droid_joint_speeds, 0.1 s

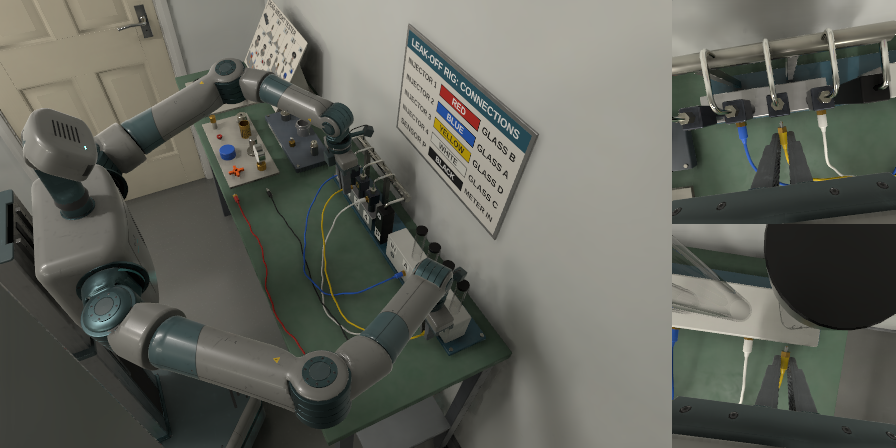R joints 100 50 -106 80 -86 76 -150, 714 -414 55, 12 0 -99, 0 -100 0, 12. L joints 103 18 -100 79 -83 84 -121, 713 68 131, 11 0 -99, 0 -100 0, 12. Torso joints 680. Base. Camera 276 -831 1129, 27 59 -76, 91 -42 -1

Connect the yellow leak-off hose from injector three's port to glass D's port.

[-0.01, -0.08, 0.02, -0.14, 0.03, 0.02, -0.06, 1.00, -0.02, -0.05, 0.00, -0.14, 0.00, 0.01, -0.09, 1.00, 0.000, 0.000, 0.000, 0.00]
